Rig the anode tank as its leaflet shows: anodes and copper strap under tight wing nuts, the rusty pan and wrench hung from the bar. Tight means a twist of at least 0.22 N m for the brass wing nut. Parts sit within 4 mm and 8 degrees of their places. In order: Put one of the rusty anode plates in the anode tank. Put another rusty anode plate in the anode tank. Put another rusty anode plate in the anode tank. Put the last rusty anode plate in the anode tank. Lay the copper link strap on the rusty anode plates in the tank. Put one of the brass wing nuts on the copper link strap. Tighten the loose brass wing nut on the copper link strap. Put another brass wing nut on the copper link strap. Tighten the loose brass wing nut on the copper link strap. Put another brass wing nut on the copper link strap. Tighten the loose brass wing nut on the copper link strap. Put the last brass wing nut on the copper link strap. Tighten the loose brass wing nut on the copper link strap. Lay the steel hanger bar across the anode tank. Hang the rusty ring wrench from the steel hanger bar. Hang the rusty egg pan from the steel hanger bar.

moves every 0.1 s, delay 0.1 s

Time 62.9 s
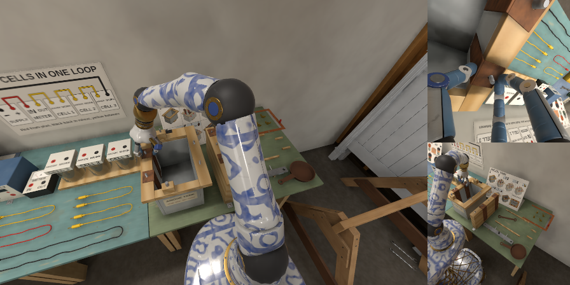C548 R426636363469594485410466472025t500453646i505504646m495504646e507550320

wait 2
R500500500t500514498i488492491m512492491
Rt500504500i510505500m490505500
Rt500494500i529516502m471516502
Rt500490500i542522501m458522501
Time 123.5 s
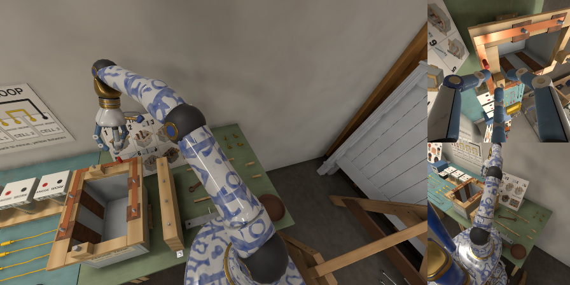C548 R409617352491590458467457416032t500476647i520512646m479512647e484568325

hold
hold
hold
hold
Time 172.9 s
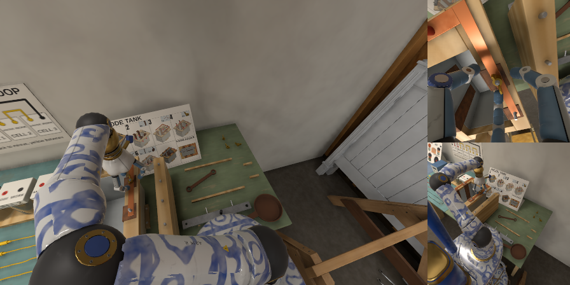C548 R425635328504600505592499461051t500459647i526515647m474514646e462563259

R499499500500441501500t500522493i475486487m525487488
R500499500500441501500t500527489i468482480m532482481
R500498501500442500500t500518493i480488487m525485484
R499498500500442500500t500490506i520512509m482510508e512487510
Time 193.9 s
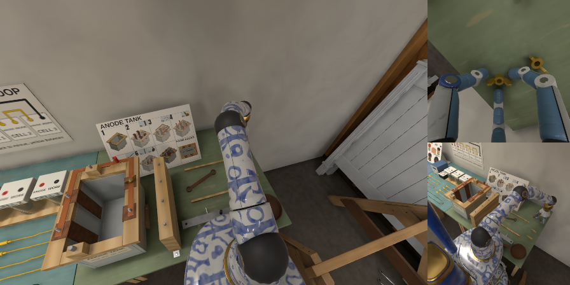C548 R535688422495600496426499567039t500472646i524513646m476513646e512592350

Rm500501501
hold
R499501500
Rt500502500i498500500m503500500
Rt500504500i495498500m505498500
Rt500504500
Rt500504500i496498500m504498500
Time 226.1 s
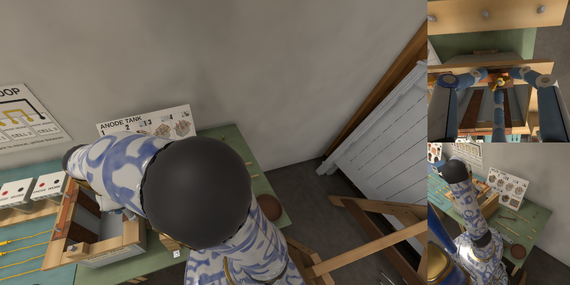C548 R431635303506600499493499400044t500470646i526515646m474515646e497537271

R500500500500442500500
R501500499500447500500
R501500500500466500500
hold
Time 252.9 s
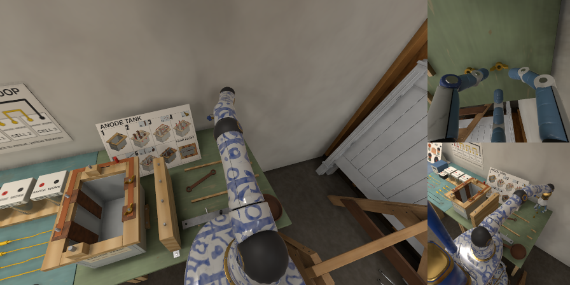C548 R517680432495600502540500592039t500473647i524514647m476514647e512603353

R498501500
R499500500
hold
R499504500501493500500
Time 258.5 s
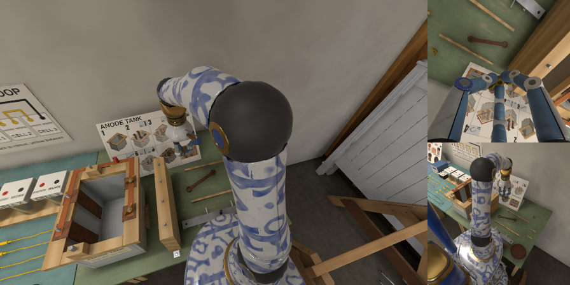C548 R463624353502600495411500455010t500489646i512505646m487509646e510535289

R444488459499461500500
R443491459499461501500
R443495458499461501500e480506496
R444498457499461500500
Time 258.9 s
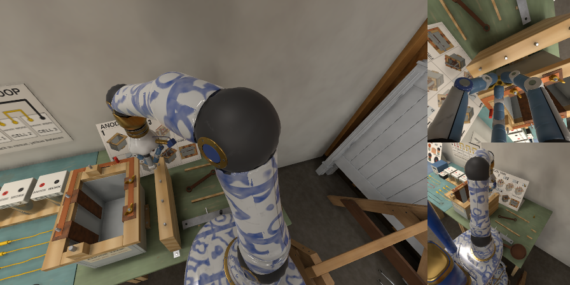C548 R442620336505600497444500417010t500489646i512506646m486508647e506536287

R444501456499461500500
R445502457499462501500
R445503458500462501500
R444503458500461501500i482496491m516490490
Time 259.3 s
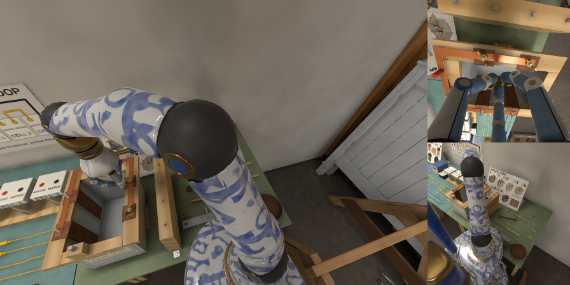C548 R415620314507600500505500400010t500489646i511505646m486508647e491541287

R444503457499461501500
R445502457499462501500
R449502459500465501500
R454503464500469501500
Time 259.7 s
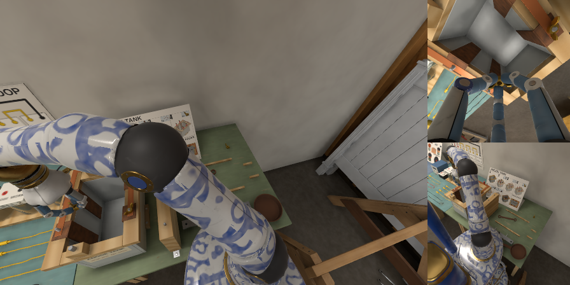C548 R393621295507600503558499418010t500490646i510507646m485507647e474552287

R466508474500477501500
R478513486500486502500t500510495i484494491m519491489
R489518495500493502500
R496520500e496503499
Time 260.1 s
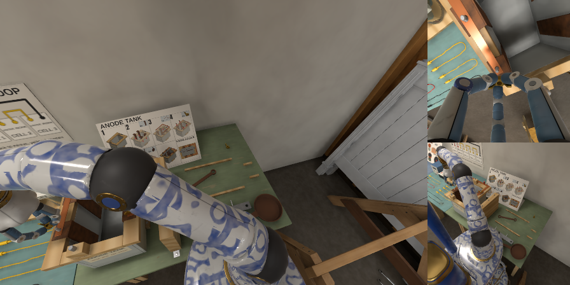C548 R383626287505600505576499435011t500490646i510507646m485507647e465561286

R499513501e499500498
hold
hold
hold
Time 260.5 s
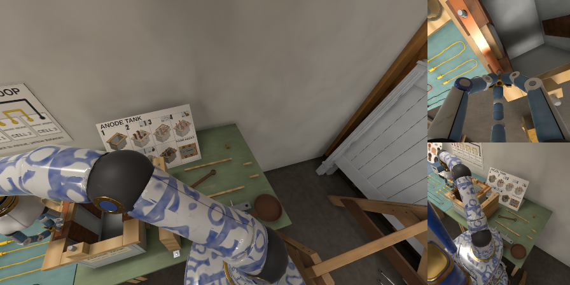C548 R383630287504600505576500435010t500490646i510507646m485507647e465561285

Ri484493491m519492489
R501501501
R501503503
R500504503
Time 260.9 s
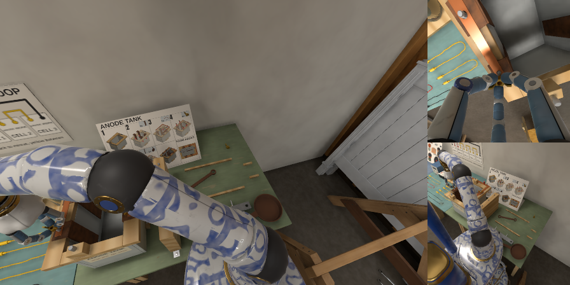C548 R383631287504600505576500435010t500490646i511506646m486508647e465561285

R500504502
R500504500
R500505500
R500504500
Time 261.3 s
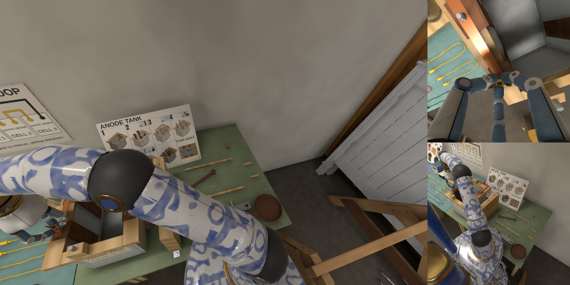C548 R383632288504600504576500435010t500490645i511506646m486509646e464561286

R500503500
Rt499509496i483495491m519490489
hold
hold
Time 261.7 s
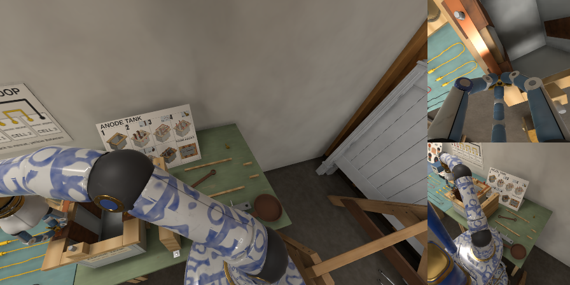C548 R383633288504600505576500435010t500490646i511506646m486509647e464561286

R500502500
R500503500
R500503501
R500503501
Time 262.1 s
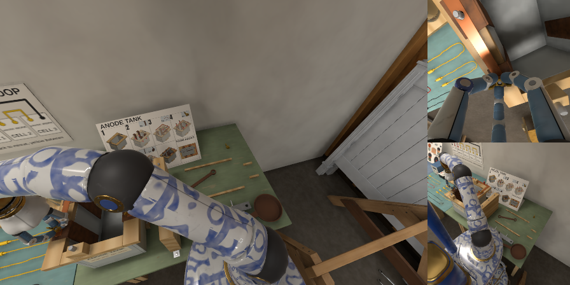C548 R383634288504600505576500435010t500490646i511506646m486509647e464561286

hold
hold
R500501500500511500500t499506497i487496494m515492492
R500500500500525500500t500502499i495499498m505497498
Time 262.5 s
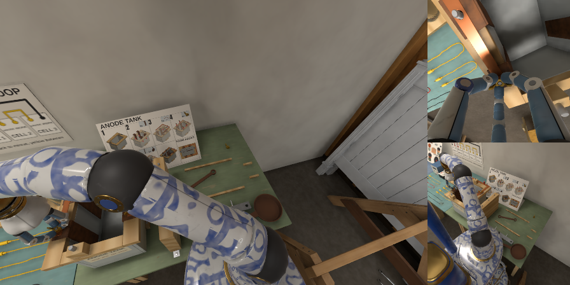C548 R383634288504600504575500434010t500490646i511506646m486509647e464562286

R500501500500540500500t500499500i500501500m499500500
R500501500500551500500
R500501500500557500500
R499500499500558500500
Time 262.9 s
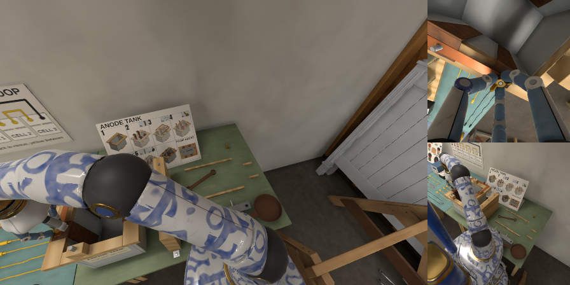C548 R382635288506600501522500403014t500489646i514505646m485511647e464561283

R499500499500558500500
R499500499500558501500i496502499
R499500499500558501500i494502499m502499500e499499487
R499500500500558501500m503498500
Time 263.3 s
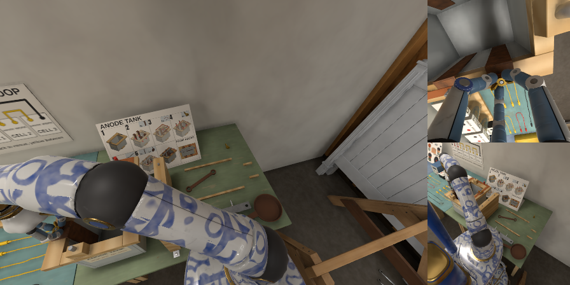C548 R382635290504600496433499426015t500489646i516505647m485509647e463561278

R498501500500558500500i492503498
R498501500500558500500
R498500501500558501500i491503498
R498500501500558501500t500503499i490504498
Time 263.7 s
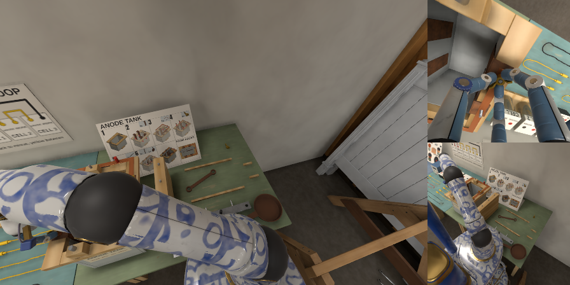C548 R383635291499600494400499500013t500487647i516504647m487508647e463561274

R498500502500558500500
R498501502500558500500i490505497e497504488
R499501503500558501500t500505498i489505497m501500500
R499500503501558501500t500506498i489506497
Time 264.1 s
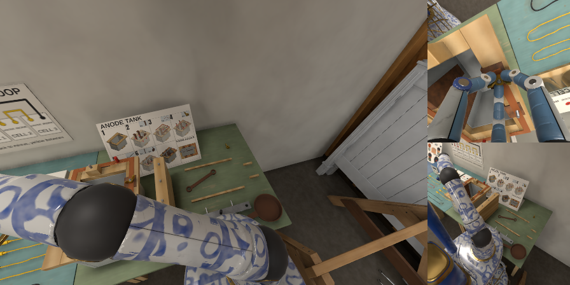C548 R385635291495600496434499575013t500486647i513505646m487508647e462562270

R500500503501558500500i489506497
R500501503500558500500t500507497m503500499
R500501504500558500500
R501500504500558500500i490504496
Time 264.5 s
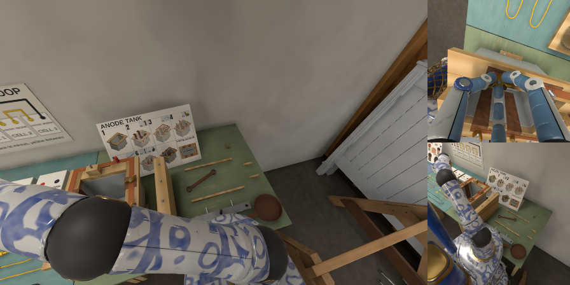C548 R386635289494600501502500600013t500487647i512507647m486508648e461563267

R502500503501558500500t500507496m505500498e497505487
R502500503501558500500
R502500502500558500500m506500498
R503500502500558500500t500507497
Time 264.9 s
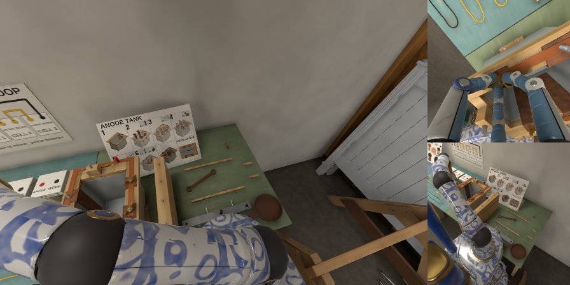C548 R385635288496600505576499565013t500488646i511508646m485508647e461565262

R503500502500558500500t500507497i491502497m507499498
R503500501500555500500t500508496m507499497
R503500501500535499500i492501496m508499497
R502500500500513499500
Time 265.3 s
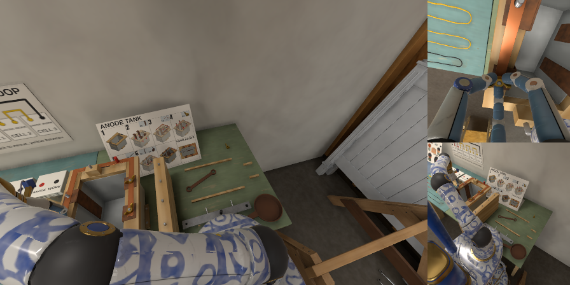C548 R384635287501600506600500492012t500488646i511509646m485508647e460567259

Ri492500496m509499496
Ri492499497m510498496
Rt500505496i495500497m507500496
R503499500500499500500t500496498i501504498m502502497
R503499500500497500500t500488498i508507498m495506497
R502498500500491500500t500483499i512509499m492508498
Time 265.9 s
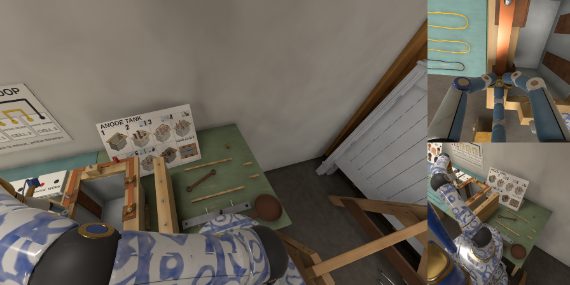C548 R384635287501600506599499488015t500486645i512509644m486510646e460567258

R501499500500482500500t500485500i513509500m490506500
R500500500500465500500t500492502i509503502m492502502e500498503
R500500500500449500500i505499502m495500502
R500499500500442500500t500500502i502497502
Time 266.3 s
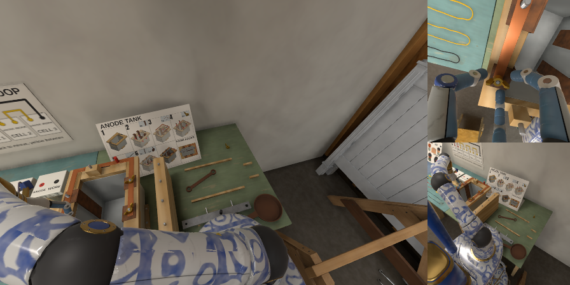C548 R385635287500600506599499516043t500470645i524518644m477516645e460566259

R500499500500441500500m499499501
R500499500500441500500
R500500500500441500500
R500500500500441500500
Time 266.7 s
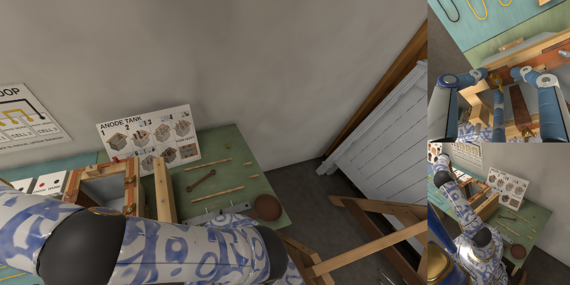C548 R386635289495600503542499591044t500470647i526515646m474515647e461564265

R501499500500441500500
R501499501500441500500e502497507
R500499500500441500500
R500500500500440500500
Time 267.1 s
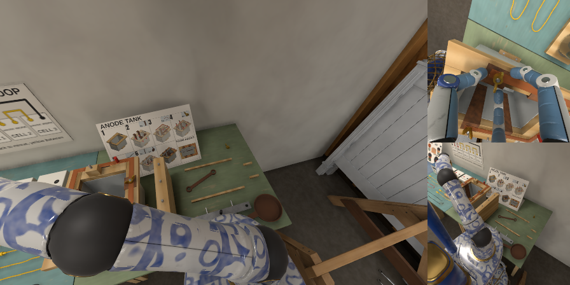C548 R385635291494600499458499591044t500470647i526515646m474515647e462562268

R500500500500440500500
R500500500500441500500
R500500500500441500500
R501500501500441499500
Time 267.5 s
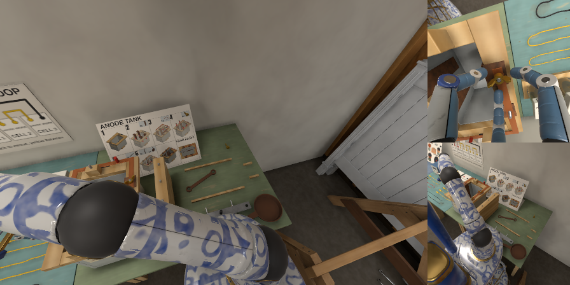C548 R384635291497600495403499525044t500470647i526515646m474515647e463561273

R501500500500441499500
R500500500500441500500e501500507
R500499500500441500500
R500499500500441500500
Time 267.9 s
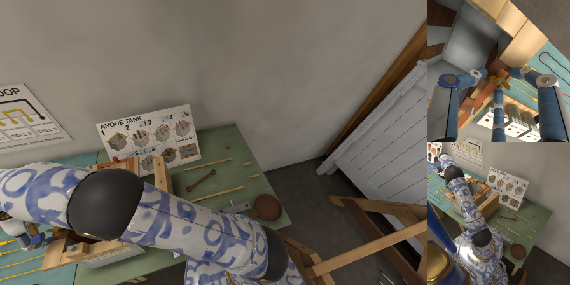C548 R382635290503600495419499442044t500470647i526515646m474515647e464561277

R500499500500441500500
R500500500500441500500
R500500500500440500500
R500500500500440500500
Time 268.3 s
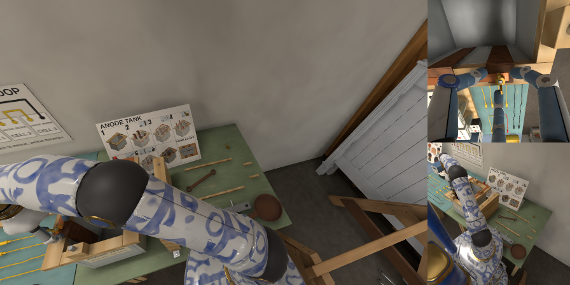C548 R382634288506600498481499402044t500470647i526515646m474515647e464561281

R500500500500441500500
R501500500500441500500
R500500500500445500500e501500507
R500500500500465500500
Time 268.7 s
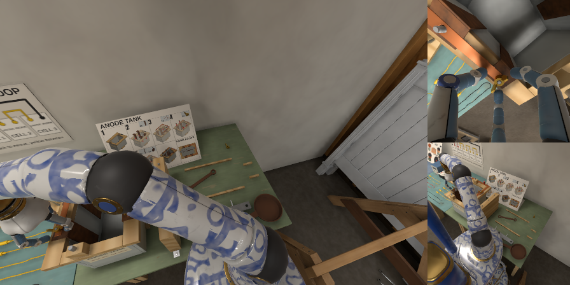C548 R383635287505600504571499430044t500470647i526515646m474515647e464561286

R500500500500487500500
hold
hold
R501500500500525500500t500503500i498499500m503499500
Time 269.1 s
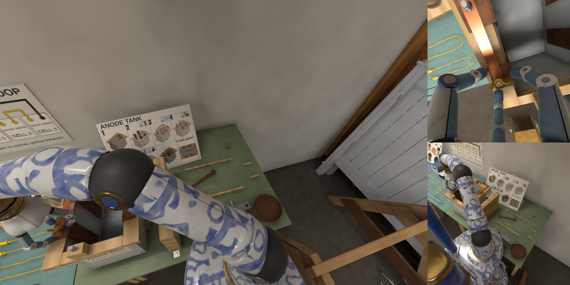C548 R384635287504600505584499447044t500470647i526515646m474515647e464562286

R501500500500546500500t500508500i493496500m508496500
R500499499500544500500t500512500i490495500m511494500
R500499500500535500500t500512500i490494500m511494500
R500499500500540500500t500505500i491495500m505497500
